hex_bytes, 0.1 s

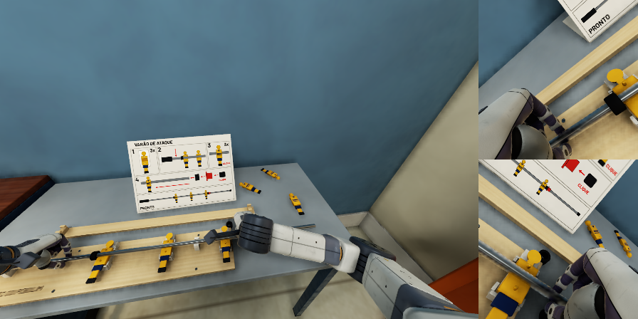R 6 532 300, 0 100 0, -14 0 99, 2, tips 15 35 124, 16 59 125, 6 45 63, -10 43 56, -22 42 51. L -535 528 224, 0 100 0, 14 0 -99, 3, tips 16 -34 124, 16 -60 126, 7 -44 66, -10 -42 59, -22 -41 53. Base. Camera 574, 0 57 82, 100 0 0

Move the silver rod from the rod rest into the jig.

7FE8017C5800800800DDF8007AD80080285A80080080080D80380580F8008008008018057C4800800800DD98038568017FE7A17FB8008068128008078127F97FE813800800800
